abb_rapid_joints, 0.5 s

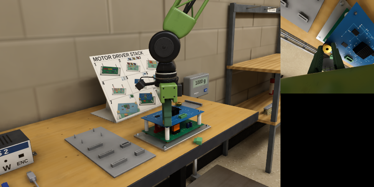R joints -14 47 100 0 33 168, 861 197 871, 0 0 -100, 43 -90 0, 24. Torso joints 662. Base. Camera 649 840 1157, 41 -88 -26, -91 -41 -5
MoveAbsJ [-13.8,47.3,100.1,0.1,32.7,167.9], vmax, fine, tool0;
g_MoveTo 24.1;
Set_torso [662.1];
Set_base [0.0,0.0,0.0];

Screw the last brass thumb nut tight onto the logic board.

g_MoveTo 39.2;
